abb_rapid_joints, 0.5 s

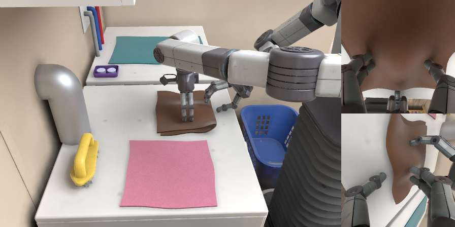R joints 36 38 -71 135 -6 -95 76, 487 -104 40, 72 -2 -70, 70 -2 72, 48, tips 0 -33 145, 12 32 147, -12 32 146. L joints 97 -4 -106 48 -77 80 -41, 581 -104 23, -7 1 -100, -3 -100 -1, 104, tips 0 64 145, 12 -59 145, -12 -56 146. Torso joints 233. Camera 663 720 631, -2 -79 -61, -100 3 0
T_ROB_R: MoveAbsJ [36.2,37.9,-71.2,134.6,-6.1,-94.5,75.7], vmax, fine, tool0;
T_ROB_R: g_MoveTo 47.9;
T_ROB_R: Set_thumb [0.0,-33.2,145.2];
T_ROB_R: Set_index [11.5,31.8,146.5];
T_ROB_R: Set_middle [-11.5,31.8,146.4];
T_ROB_L: MoveAbsJ [97.2,-4.5,-106.1,48.2,-77.4,80.5,-40.7], vmax, fine, tool0;
T_ROB_L: g_MoveTo 103.9;
T_ROB_L: Set_thumb [0.0,63.5,144.9];
T_ROB_L: Set_index [11.5,-58.8,145.4];
T_ROB_L: Set_middle [-11.5,-56.2,146.1];
Set_torso [233.0];

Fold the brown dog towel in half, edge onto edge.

T_ROB_R: MoveAbsJ [36.2,38.0,-71.1,134.6,-6.0,-94.5,75.6], vmax, fine, tool0;
T_ROB_R: g_MoveTo 48.0;
T_ROB_R: Set_thumb [0.0,-33.3,145.1];
T_ROB_R: Set_index [11.5,31.9,146.5];
T_ROB_R: Set_middle [-11.5,32.0,146.3];
T_ROB_L: MoveAbsJ [96.9,-4.6,-106.2,47.9,-77.4,80.3,-40.8], vmax, fine, tool0;
T_ROB_L: g_MoveTo 89.5;
T_ROB_L: Set_thumb [0.0,57.9,146.5];
T_ROB_L: Set_index [11.5,-46.7,147.2];
T_ROB_L: Set_middle [-11.5,-45.6,147.0];
